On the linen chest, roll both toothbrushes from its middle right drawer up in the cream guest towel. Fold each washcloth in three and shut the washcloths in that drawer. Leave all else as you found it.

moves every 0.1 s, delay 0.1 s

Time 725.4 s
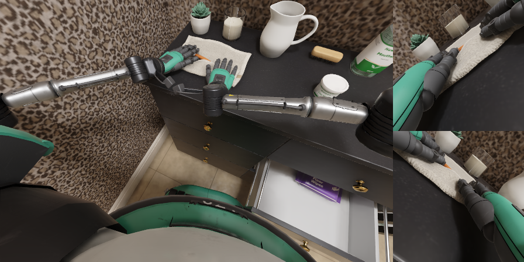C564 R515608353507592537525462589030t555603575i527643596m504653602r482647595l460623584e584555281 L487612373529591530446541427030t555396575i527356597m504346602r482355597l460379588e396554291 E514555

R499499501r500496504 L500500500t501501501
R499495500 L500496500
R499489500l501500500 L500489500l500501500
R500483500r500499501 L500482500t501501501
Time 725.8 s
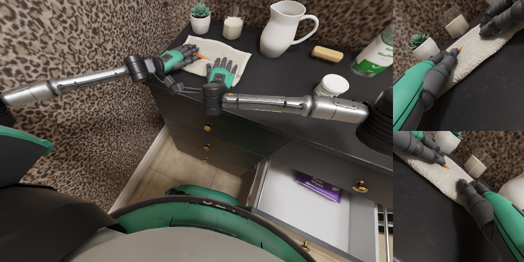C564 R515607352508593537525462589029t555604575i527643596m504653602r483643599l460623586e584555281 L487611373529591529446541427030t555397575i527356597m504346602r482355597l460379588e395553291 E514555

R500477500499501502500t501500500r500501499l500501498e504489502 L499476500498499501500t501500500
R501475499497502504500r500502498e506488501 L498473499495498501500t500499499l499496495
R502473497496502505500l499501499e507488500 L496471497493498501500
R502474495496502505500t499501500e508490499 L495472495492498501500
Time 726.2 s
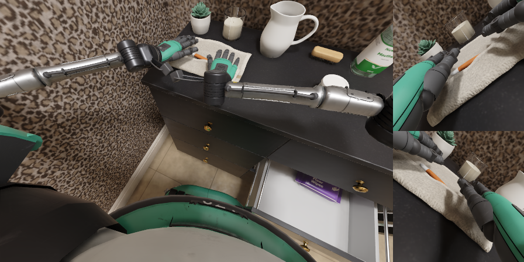C564 R515598352504594534528466590030t556604575i527643596m504653602r483644598l461622587e586551282 L486601372527593526447537424031t556397575i527356597m504346602r482355597l461381590e394548292 E514555

R503474493496502505500t501500500l499502498e508491499 L492473493493497501500
R504474492496503506500l499502498e509492498 L490474491493497501500
R504474490495503506500 L488474490493498501500t501500500
R504474487495502505500 L486474489492498500500
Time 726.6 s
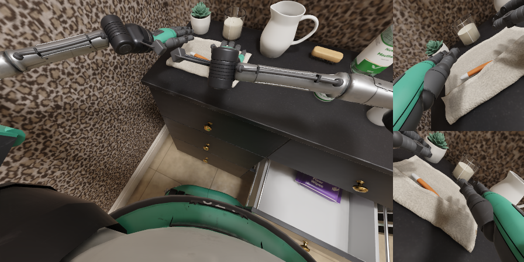C564 R516587349498596529534473590030t556604575i527643596m504653602r483644598l460624585e589548281 L483590369525595517449528418030t556396575i527356597m504346602r482355597l460379588e391541290 E514555

R505477487496502504500t499500500 L486477488493498500500t501500500
R505480487497502504500l500499501 L486480488494498501500t499500500
R504484489497502504500 L488484490495498501500
R503489492 L491488492496498501500t499500500
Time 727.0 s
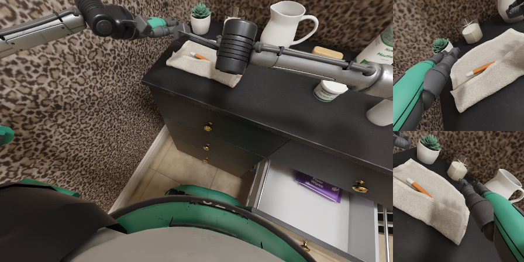C564 R518578343492597524537480591030t555604575i527643596m504653602r483644598l460623585e593545279 L477581364524597509451520415030t556396575i527356597m504346602r482355597l460379588e387536286 E514555

R502494496498501501500 L495494495
L498498498499500500500
R500499500
hold
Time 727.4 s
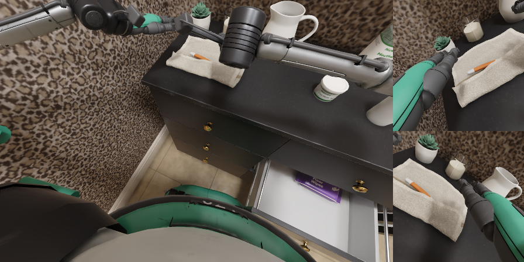C564 R519576341491597522539483591030t555604575i527643596m504653602r483644598l460623585e594544279 L475579362523597507452517414030t555396575i527356597m504346602r482355597l460379588e386535284 E514555

Ll500500499
Lt506503501i500503503m500501501
Lt521524515i498512513m500509509r501503504
Lt519553533i496525521m500520516r502512511l502500500
Lt492580545i495532522m500533519r504524518l506506506
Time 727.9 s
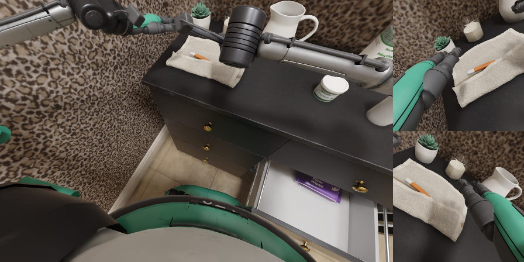C564 R519576341491597522539483591030t555604575i527643596m504653602r483644598l460623585e594544279 L475579362523597506452517414032t563402577i526360601m504349604r482356598l461381590e386535284 E514555

Lt447590535m500537514r504525517l509511509
Lt447565517i498513506r503524512l508511509
Lt462534502r502516506l505508506
Lt487515497m500504501r501509503l502504503
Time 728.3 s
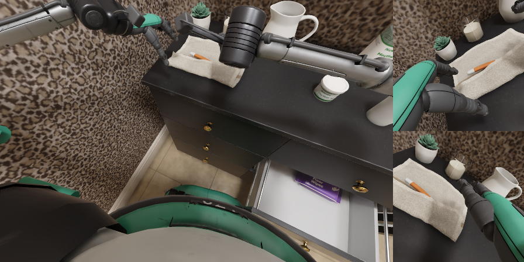C564 R519576341491597522539483591030t555604575i527643596m504653602r483644598l460623585e594544279 L475579362523597506452517414091t533498626i521394624m504390624r487384619l470391599e386535284 E514555

Ri500500501 Lt492506498
Rt506497502i499498504m500499501
Rt521476515i498492510m500491509r500497503l501499501
Rt519447533i496476520m500480516r502488511l503496505
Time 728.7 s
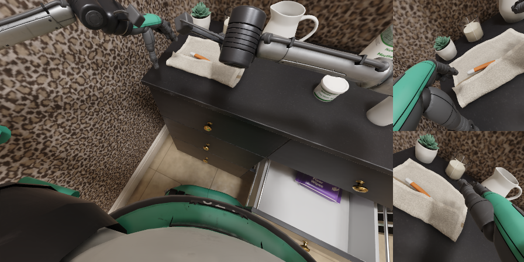C564 R519576341491597522539483591030t556603575i527643597m504653602r483644598l460623585e594544279 L475579362524597506452517414096t517512623i521395624m504394625r488393622l471395602e386535284 E514555

Rt492420545i495468523m500468518r504476518l506493508
Rt447410535i496476515m500463514r504471518l509487513
Rt447435517i498486507r503481510l509485512
Rt463466502i499493503r501486506l506490508
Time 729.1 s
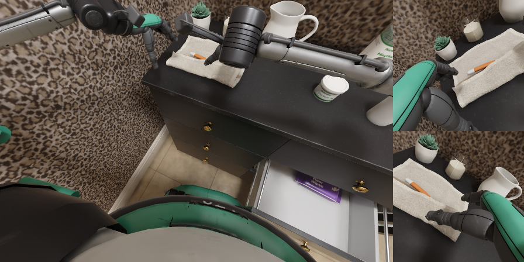C564 R519576341491597522539483591077t557525622i522613621m504619622r486621616l466616594e594544279 L475579362524597506452517414096t515512623i521395624m504394625r488393622l472395602e386535284 E514555

Rt488485497i500498501l503495504
Rt491494498r500495502 Lt500499500i500501500m500502500r500502500l500501501
Rt494497499 L500499502499498500500m500501500
L500499505499496500500t500497501i500502501m500503500r500504500l500502501
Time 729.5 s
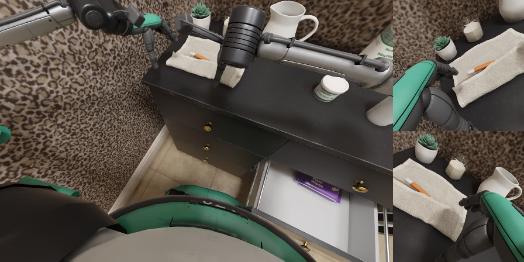C564 R519576341491597522539483591096t519488623i521606624m504607625r487608621l472604602e594544279 L475579362524597506452517414096t515512623i521395624m504394625r488393622l472396602e386535284 E514555

L501499508497493501500r500502500
L501500511496491501500t499496501i500503501m500501500l500499500
L501500514495488501500i500504501r500504500l500502501
L501501515494486501500t500493502m500501500r500506500l501505503
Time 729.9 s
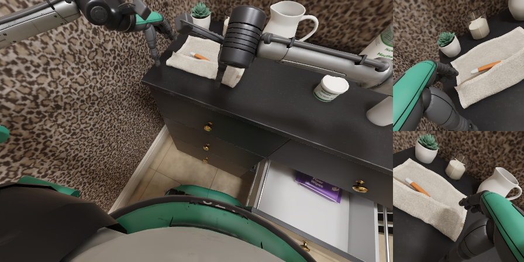C564 R519576341491597522539483591096t515488623i521606624m504607625r487607622l472604602e594544279 L475579365522597504460513409096t515509624i521397625m504397625r488397622l472397603e388536287 E514555

L501501515494485501500t500496500i500502500m500504500r500502500l500501501
L501501515494485501500t500496500i500503500m500506500r500505500l500502501
L501501514494485501500i500503499r500505500l500504502
L501502513493485501500t500497499i500504499m500506500
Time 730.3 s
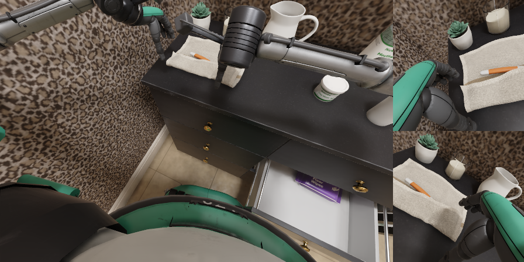C564 R519576341491597522539483591096t515488623i521606624m504607625r487607622l472604602e594544279 L475580372520598500480504402087t515503625i521402626m504400625r488401622l472401605e393537294 E514555

L501502512494485501500t500496500i500503500m500505500r500505500l500504502e516499516
L501503512494485501500t500495500i500506500m500506500r500505500l500504502e516498515
L501503511494485501500t500495500i500506500m500505500r500505500l500504502
L501504510493485502500t500495500i500505500m500506500r500505500l500505501
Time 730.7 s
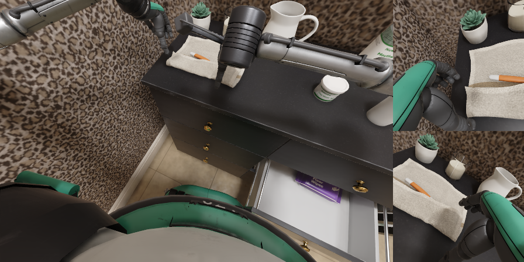C564 R519576341491597522539483591096t515488623i521606624m504607625r487607622l472604602e594544279 L476581377520598495501495400077t515499624i521407625m504407625r488409622l472407608e400538300 E514555

L501504509493485502500t500496500i500505500m500505500r500505500l500505501
L502504508494485501500t500495500i500506500m500506500r500505500l500505500
L501505507494485501500t500491500m500505500r500505500l500505500
L501506507494485501500t500495500i501506500m500506500r500505500l500504500
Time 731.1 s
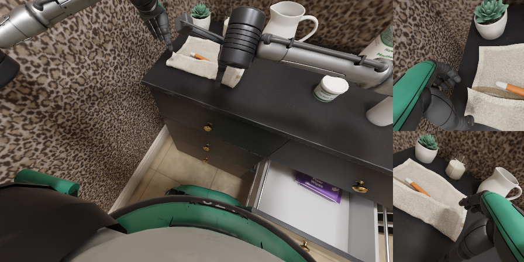C564 R519576341491597522539483591096t515488623i521606624m504607625r487607622l472604602e594544279 L476583381520598490523485404064t515493624i520415625m504414625r488415622l472414609e407538306 E514555

L502506506494485501500t500496500i501505500m500505500r500505500l500505500
L502506505494485501500t500497500i500505500m500505500r500505500l500505500
L502510504495490501500t500496500i500505500m500505500r500505500l500505500
L502514503t500496500i500505500m500505500r500504500
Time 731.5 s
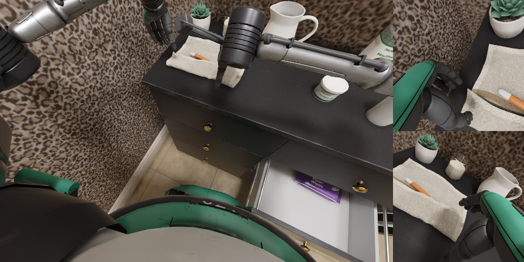C564 R519576341491597522539483591096t515488623i521606624m504607625r487607622l472604602e594544279 L477585383521597485544477413051t515487624i521421625m504420625r488421622l472420609e414539310 E514555

L501519503t500496500
L501520502t500498500i500501500m500501500
L500518501t499500500e501503500
L500512501t500499500i500501500m500501500
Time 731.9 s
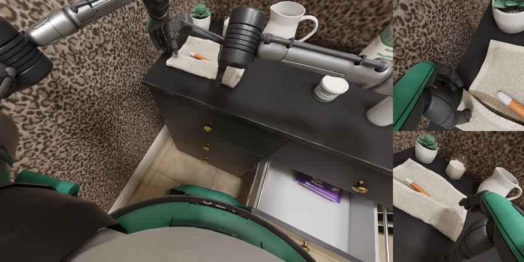C564 R519576341491597522539483591096t515488623i521606624m504607625r487607622l472604602e594544279 L478593384521596483547475415042t515482624i521426625m504425625r488425622l472423609e417542311 E514555

L500507500t500494499i500504500m500502500r500506500l500506500
Lt501492499
Lm500502499r500506500l500506500
Lt500498500i500502500m500502500r500504500l500504500
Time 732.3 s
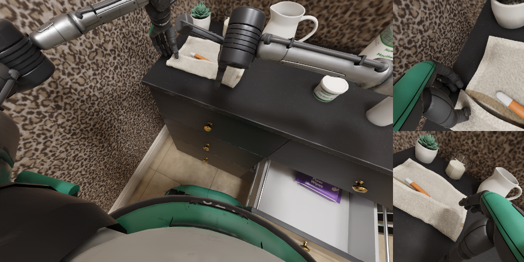C564 R519576341491597522539483591096t515488623i521606624m504607625r487607622l472604602e594545279 L478596385521596484547476415035t515478624i521429625m504427625r488430622l472428609e417542311 E514555

Lm500502500
Lt500498500i500503500m500503500r500502500
Lt500497500r500502500l500502500
Lt500491498i500506499m500504499
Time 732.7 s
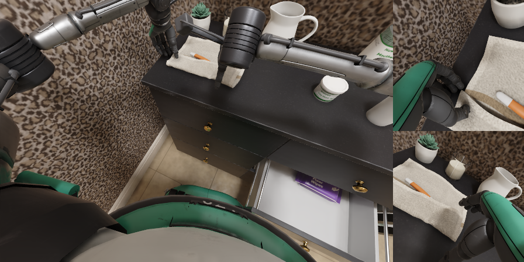C564 R519576341491597522539483591096t515488623i521606624m504607625r487607622l472604602e594545279 L478596385521596484547476415029t515475624i521431625m505430625r488434622l472432609e417542311 E514555

L500500499t501486497i500508498m500505499r500502500l500503500
Lt502480494i499511497m500507499r500503500
Lt501486496m500506499l501503500
L500500500500499500500i500506499m500505500r500504500l501503500
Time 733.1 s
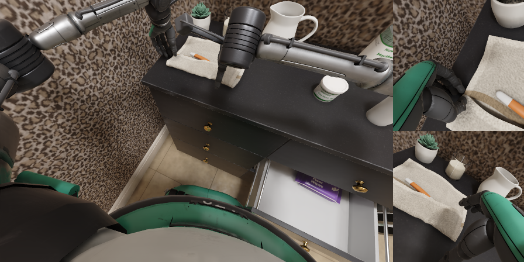C564 R519576341491597522539483591096t515488623i521606624m504607625r487607622l472604602e594545279 L478596384521596484547476415004t517458620i521442623m505436624r488437622l472435609e417542311 E514555

Lt500496499i500504499m500504499r500504500l500504500
L501500499t500498500i500503500m500503500r500504500l500504500
Lt500499500i500503500m500502500r500503500l500504500
Lt500497499i500505499m500502500r500503500
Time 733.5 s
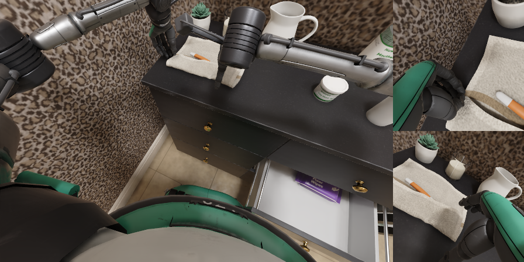C564 R519576341491597522539483591096t515488623i521606624m504607625r487607622l472604602e594545279 L478597384521596484547476415000t516454619i521444623m505441623r488441622l472439609e417542311 E514555

Lt500495499m500503500r500503500l500503500
L500501499t501488495i499510497m500505499
Lt502487495m500505499r500502500l500502500
Lt502486493i499512495m500505498r500502500l500502500
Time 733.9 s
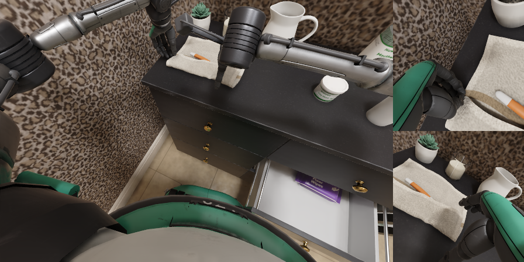C564 R519576341491597522539483591096t515488623i521606624m504607625r487607622l472604602e594545279 L478597384521596484547476415000t515452619i520445624m505445623r488444622l472443609e417542311 E514555

Lt503485493i500513495m500505499r500503500l500503500
L501500499i500514495
Li499514494
Lt503485493i498515494m500505498r500502500l500502500
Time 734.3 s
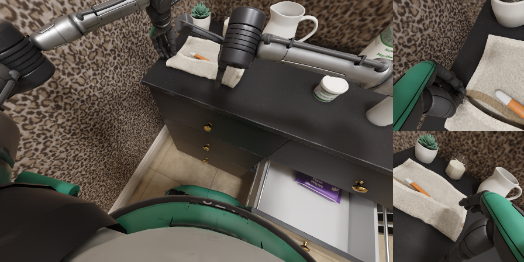C564 R519576341491597522539483591096t515488623i521606624m504607625r487607622l472604602e594545279 L478597384521596484547476415000t515450619i522445625m504447623r488447622l472446609e417543311 E514555

hold
Li500516494r500502500
Lt504484492m500505498l500501500
Li499517493
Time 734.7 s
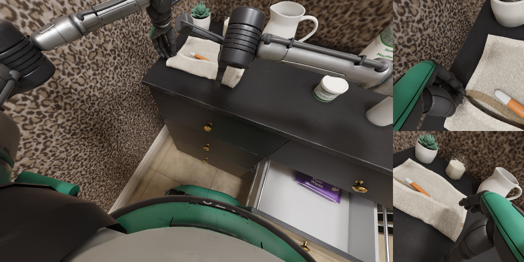C564 R519576341491597522539483591096t515488623i521606624m504607625r487607622l472604602e594545279 L478597384521596484547476415000t515450620i521445625m504448623r488449622l472447609e417543311 E514555

Lr500501500l500501500
Lt504483491m501505498
L499498500500501500500l501501500
L499496499501503500500r500501500
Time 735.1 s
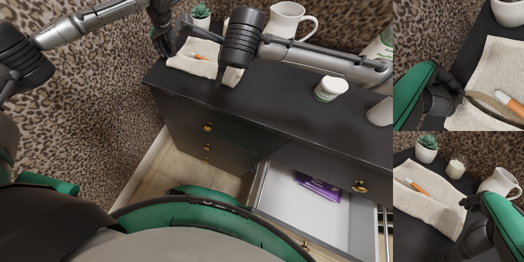C564 R519576341491597522539483591096t515488623i521606624m504607625r487607622l472604602e594545279 L478597384521596484547476415000t514450620i518444625m504448624r488450622l472448609e417543311 E514555

L499493498501506501500
L499490498502508501500
L498488497502510501500i502518492
L497488496503512501500
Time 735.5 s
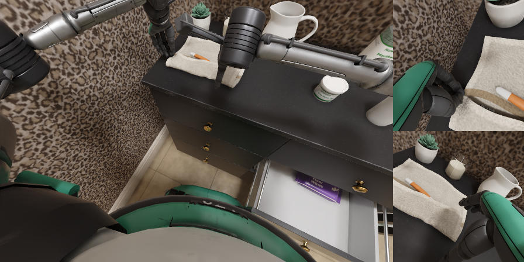C564 R519576341491597522539483591096t515488623i521606624m504607625r487607622l472604602e594545279 L477594383518597484540478411000t514450620i518444625m504448624r488451622l473449609e415542310 E514555

L496488495503513500500
L496489494504514500500
L496491493505514499500r500498500l500498500
L496493492505514499500i498517493
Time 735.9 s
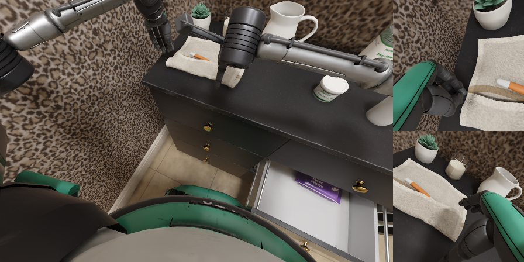C564 R519576341491597522539483591096t515488623i521606624m504607625r487607622l472604602e594545279 L476589381515598486522483404000t515450620i521445625m504448624r488451622l473449609e410540307 E514555

L495494492505513499500
L495495493504512500500
L496497494503510500500m500506497
L498498496502507500500i503519492
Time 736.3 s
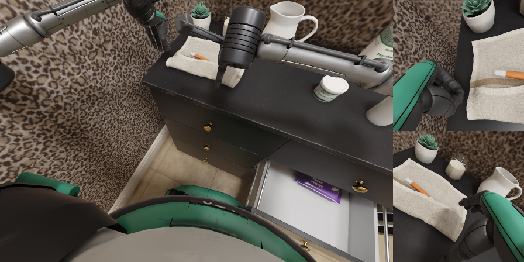C564 R519576341491597522539483591096t515488623i521606624m504607625r487607622l472604602e594545279 L474587378514599490504489401000t514450620i516444626m504448624r488449622l473447609e403540303 E514555

L499499497502504499500
hold
hold
Rt500501500i500499500m500499500r500499500
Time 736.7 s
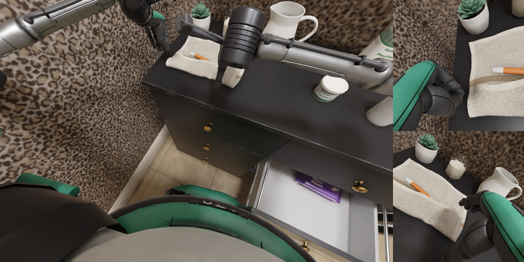C564 R519576341491597522539483591096t515488623i521606624m504607625r487607622l472604602e594545279 L473587377514599492498492400000t514450620i517444626m503449624r488449622l473447609e401540301 E514555

R499500505499500501500t500503501m500498500r500498500l500499501 L501500502500502500500t504488495i503516494m501504499
R499500510498500501500t500510503i500495502m500495501r500496500l500497502 L502500504500505500500t504486493i503517493m501504498
R498500517496501502500t500503501i500497501m500499500 L504500506500508499500t503491497i502514495m501502499r500499500l500499500
R498500522495502502500t500503500i500494501m500497500l500499501e490496508 L506500508500511499500t501503501i501505498m500498500r500496500l500496500
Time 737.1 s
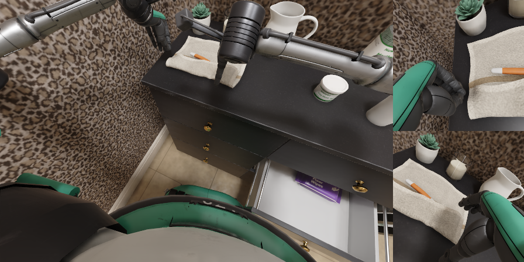C564 R518576344490597520539485591095t515493625i521603625m504604625r487604622l472602603e594545279 L474587378514599491494492401000t514450620i520445626m504449624r488449622l473447609e401540301 E514555

R497501526494502503500t500501500m500496500r500495500l500497502e487495509 L507500510501514499500t501511504i501500500m500495501r500494500l500495500e505498505
R497501529493502504500t500504500i500496500m500495500l500496502 L508500511501515498500t501512504i501499500m500495501l500495500
R497501529493503504500t500504500i500496500m500495500r500495500l500496502 L509499512501516498500i500498500m500496501r500496500l500496500
R497503526493503503500i500496500m500493500r500495500l500496502 L509501511501516498500t500506501m500497501
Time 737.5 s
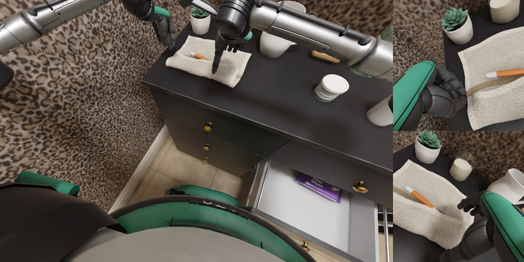C564 R517577355486598510542497591087t515496625i521597626m504599625r487599622l472598605e588543283 L477587382514598489474493404002t515461624i521444626m504444625r488444622l473442609e403539303 E514555

R497503525493503503500t500503500i500496500r500495500l500498501 L509501511501516498500i500498500m500498500r500498500l500498500
R497504524493502504500t500506500i500497500m499493500r500493500l500495502 L508502512501516498500
R497505522493502504500t500509500i500497500 L509502512501516498500t500502500i500498500m500499500r500498500l500498500
R497506519493503504500t500505500i500494500m500493500r500493500l500494502 L509502512501516498500t500502500m500498500
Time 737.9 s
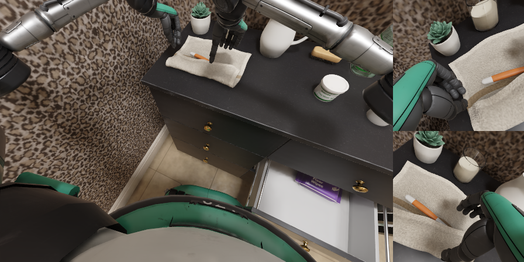C564 R515579365481598499545509589075t515502625i521592626m504592625r487592622l472594608e580542287 L481588387514598487452495412008t515465625i521442626m504442625r488441622l473439609e408541306 E514555

R496506517493503503500t500503500i500491500l500492501 L509502511501516498500i500498500r500498500l500498500
R496506516493503503500t500505500i500490500m500493500r500493500l500493501 L509503512501516498500t500502500m500498500
R496506515493502503500t500510500i500496500l500495500 L509503512501516498500i500498500r500498500l500499500
R496507513494502503500i500496500m500495500r500495500l500495500 L509504512501516499500t500502500m500498500l500498500
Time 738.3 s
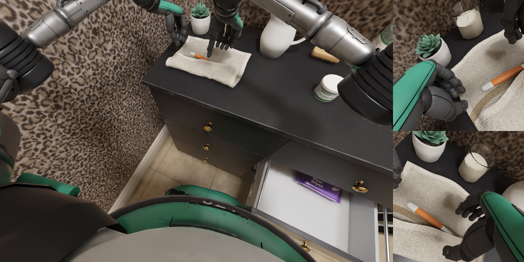C564 R513582372476596489547522585059t515509625i521582626m504584625r487584622l472585609e570541290 L485589392513598484433497426012t515467625i521440626m504440625r488439622l473437609e417543311 E514555

R495510510496502502500t500503500i500496500m500495500r500495500e483493502 L509504512501516499500i500498500
R495513507t500498500i500500499m500499500e488492502 L510505512501514498500r500499500
R496515506t500504499i500498499m500499499e492495501 L509511510501509499500
R497516505t500501500i500499500m500498500e493498500 L508517509
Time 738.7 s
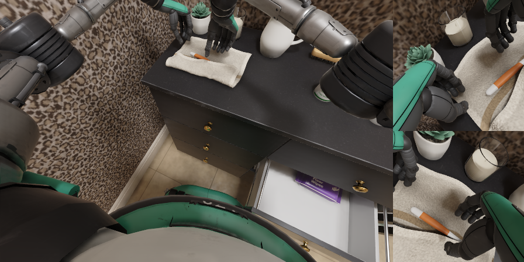C564 R511587375473595484548528583051t515513625i521579625m504580625r487579622l472580609e562539291 L489591397513598483419500442016t515468625i521438626m504438625r488438622l473435609e430543315 E514555

R498514503t500503499i500498500m500498500e495499500 L505519507
R498509501t500507499i500495500m500496500e498499500 L504514505
R499505500t499500500i501500500m500499500 L502508502
Ri500501500 L500505501
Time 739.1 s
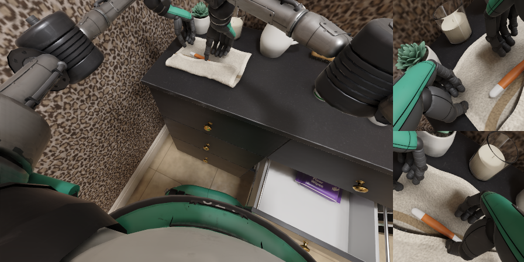C564 R510592376473595484548528583042t516519624i521576625m504577625r487579622l472580609e559538292 L491597400512598483418500443015t515469625i521438626m504440624r488439621l473435609e440544317 E514555

Lr499498501
Lm500497502r499497501
Lm500496502
hold
R500500500 L499505500499500500500m500495502r500497501
R499500499 Lr500496501
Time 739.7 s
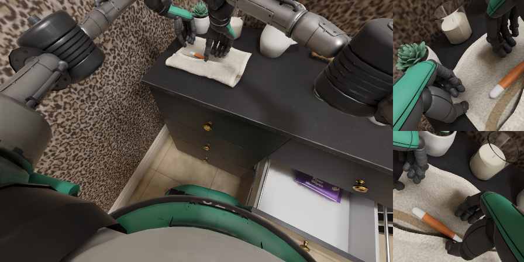C564 R510592376473595484548527583046t515516624i521578625m504577625r487579622l472580609e559538292 L491596401512598484418500443015t515469625i521438626m504440624r487439621l473435609e441544317 E514555

R499500498 Lm500494503
R498501496
R497501494 Lr499496502
R496501493 Lm499494503
